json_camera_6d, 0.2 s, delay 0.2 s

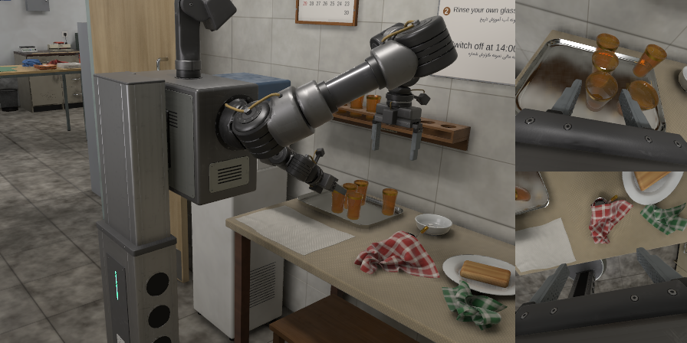R 363 -56 1345, -2 95 31, 64 25 -73, 110. L 272 60 1772, 64 35 68, 64 25 -73, 62. Base. Camera 689, 2 -95 -31
{"right": {"position": [0.363, -0.056, 1.345], "rotation": [0.768, -0.182, 0.614, 0.640, 0.246, -0.728], "gripper": 0.110}, "left": {"position": [0.272, 0.060, 1.772], "rotation": [0.425, -0.903, 0.064, 0.636, 0.247, -0.731], "gripper": 0.062}, "base": [0.000, 0.000, 0.000]}

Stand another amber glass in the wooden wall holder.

{"right": {"position": [0.363, -0.056, 1.345], "rotation": [0.768, -0.182, 0.614, 0.640, 0.247, -0.728], "gripper": 0.110}, "left": {"position": [0.286, 0.073, 1.788], "rotation": [0.425, -0.903, 0.065, 0.635, 0.246, -0.732], "gripper": 0.062}, "base": [0.000, 0.000, 0.000]}
